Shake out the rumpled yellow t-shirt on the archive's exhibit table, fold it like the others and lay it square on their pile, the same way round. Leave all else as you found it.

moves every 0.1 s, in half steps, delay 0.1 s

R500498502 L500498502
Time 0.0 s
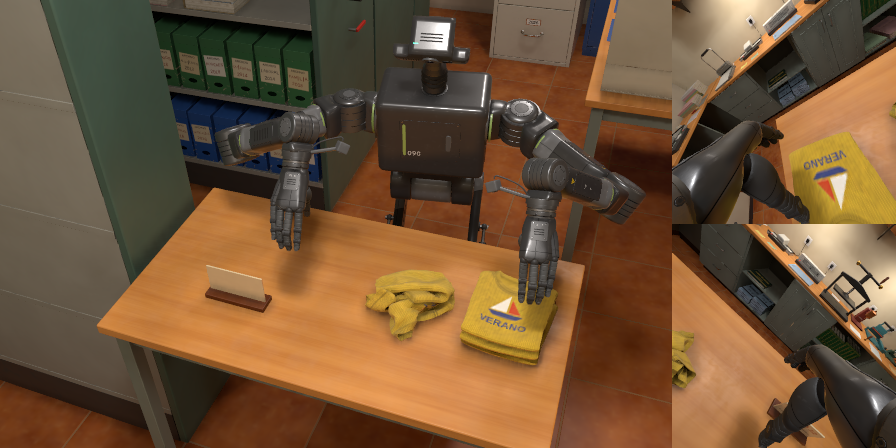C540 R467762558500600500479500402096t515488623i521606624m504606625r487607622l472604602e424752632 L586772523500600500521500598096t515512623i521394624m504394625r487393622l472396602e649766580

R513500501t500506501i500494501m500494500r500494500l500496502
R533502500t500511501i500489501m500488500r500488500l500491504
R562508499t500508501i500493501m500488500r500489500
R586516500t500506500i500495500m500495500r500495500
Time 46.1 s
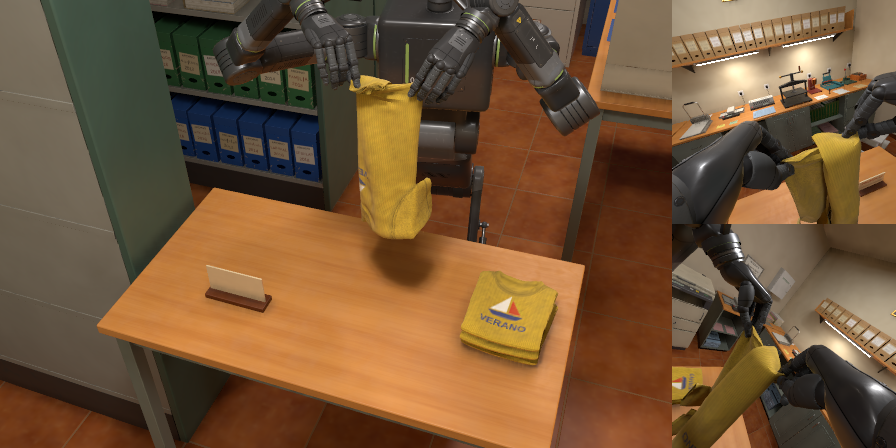C540 R495674566519591463540458419000t521559618i524572629m505535619r488547622l472549610e432695636 L528674553448585496533524591000t516459624i522446627m504453625r488453622l472451609e611701578

R483460504500508500500 L474458510494496510500
R491476504 L485476508
hold
hold
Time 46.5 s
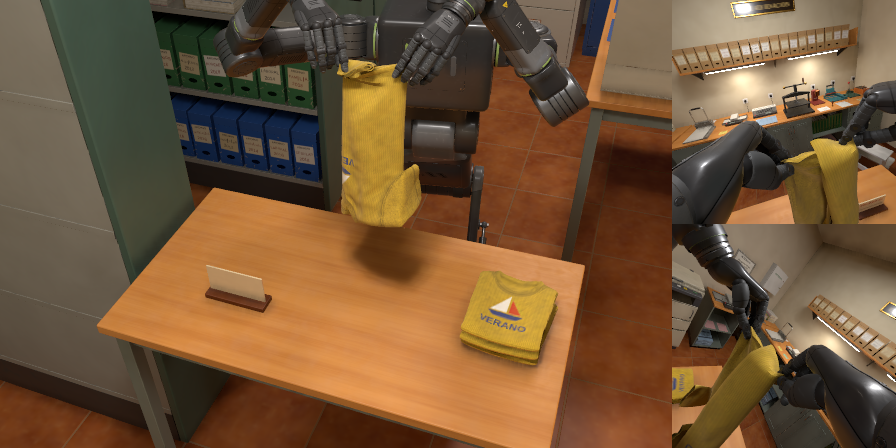C540 R491666566517591462536458417000t520559618i523571629m505535619r488547622l472549610e433691636 L522666554443582491528529591000t516459624i522446627m504453625r488453622l472451609e605696579

hold
hold
hold
Ri495456484
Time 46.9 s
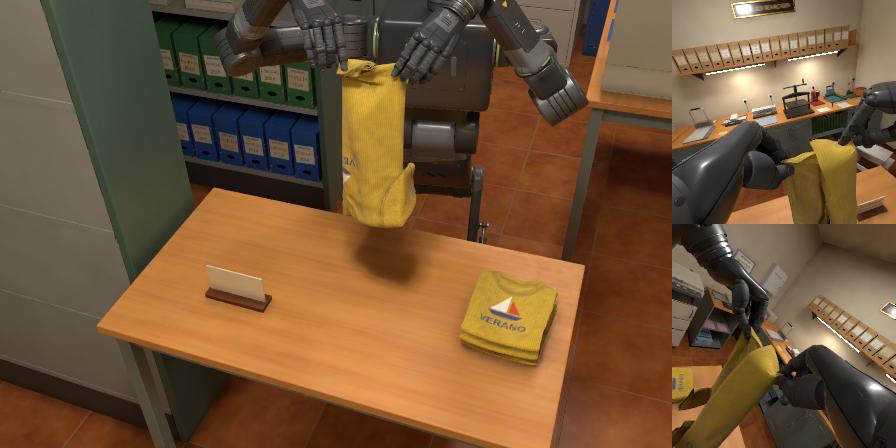C540 R491666566517591462536458416000t520559618i523571629m505535619r488547622l472549610e433691636 L522666554443582491528530591000t516459624i522446627m504453625r488453622l472451609e605696579

Rt499514490i496463488m499508503r499506501l498506501
Rt496485503i498486496m498527507r499517502l497520502 L504498501
Rt495463506i498510497m499543506r498531501l499529501
Rt495456505i498519497m500534504r499531500l502527499
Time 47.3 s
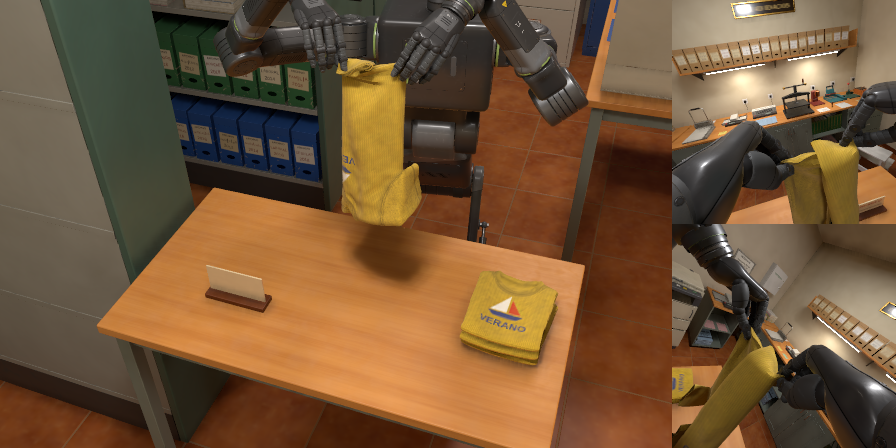C540 R491666566517591462536458417000t520554619i523566629m504545622r487553623l470556611e433691636 L521666554443582491528530591000t516459624i522446627m504453625r488453622l472451609e605696579

Rt497463502i499521498m501518500r501519498l502517498
Rt499482500i499508499m500509500r502508498l502509498
Rt500495499
Rm500504500
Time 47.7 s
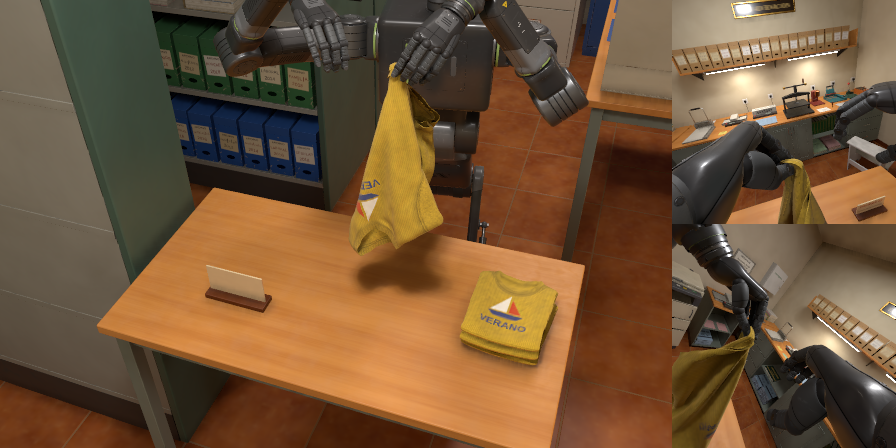C540 R491666566517591462536458416057t515510624i521584626m504580626r487582622l472584610e433691637 L522666554443582491528530591000t516459624i522446627m504453625r488453622l472451609e605696579

Rt500501500r500501500
hold
hold
hold
